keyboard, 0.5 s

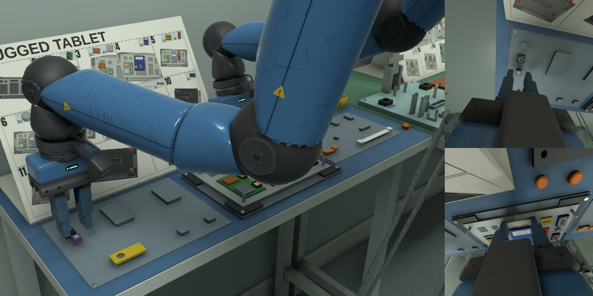R 45 457 883, 20 95 -23, 77 -1 63, 49. L -225 444 623, 0 100 0, 78 0 63, 25. Base. Camera 487, 0 45 89, 100 0 0

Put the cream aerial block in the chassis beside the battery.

R> z15
